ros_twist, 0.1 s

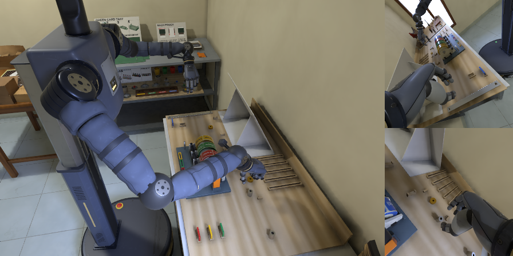R 618 -144 112, 0 0 -100, 88 47 0, 23, tips 15 21 124, 15 73 125, 6 44 74, -10 40 66, -21 39 59. L 399 440 203, 0 0 -100, -15 99 0, 21, tips 15 -29 125, 24 -65 126, 6 -65 126, -10 -40 66, -21 -39 60. Base. Camera 358 -786 891, 4 78 -62, 100 -5 -1

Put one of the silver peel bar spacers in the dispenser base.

right_twist: {linear: {x: 0.034, y: -0.013, z: -0.070}, angular: {x: -0.03, y: -0.02, z: 0.16}}
right_gripper: {position: 0.023}
right_thumb: {thumb_x: 0.000, thumb_y: 0.000, thumb_z: 0.000}
right_index: {index_x: 0.000, index_y: 0.000, index_z: 0.000}
right_middle: {middle_x: 0.000, middle_y: 0.000, middle_z: 0.000}
right_ring: {ring_x: 0.000, ring_y: 0.000, ring_z: 0.000}
right_little: {little_x: 0.000, little_y: 0.000, little_z: 0.000}
left_twist: {linear: {x: 0.000, y: 0.000, z: 0.000}, angular: {x: 0.00, y: 0.00, z: 0.00}}
left_gripper: {position: 0.021}
left_thumb: {thumb_x: 0.000, thumb_y: 0.000, thumb_z: 0.000}
left_index: {index_x: 0.000, index_y: 0.000, index_z: 0.000}
left_middle: {middle_x: 0.000, middle_y: 0.000, middle_z: 0.000}
left_ring: {ring_x: 0.000, ring_y: 0.000, ring_z: 0.000}
left_little: {little_x: 0.000, little_y: 0.000, little_z: 0.000}
cmd_vel: {linear: {x: 0.000, y: 0.000}, angular: {z: 0.00}}
